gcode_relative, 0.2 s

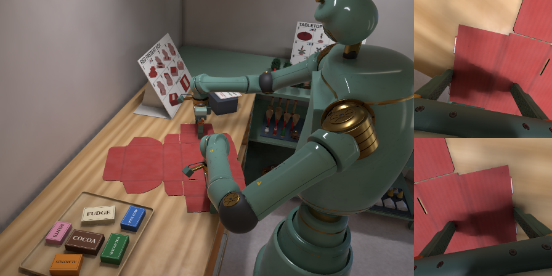R 550 -239 814, 0 2 -100, 35 -94 -2, 110. L 400 154 814, 0 -3 -100, 36 -93 3, 110. Base. Camera 255 945 1597, 17 -81 -56, -97 -25 5

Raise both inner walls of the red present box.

T1 G91 G1 X-0.4 Y1.2 Z6.1
T2 G91 G1 X0.7 Y-1.3 Z5.4
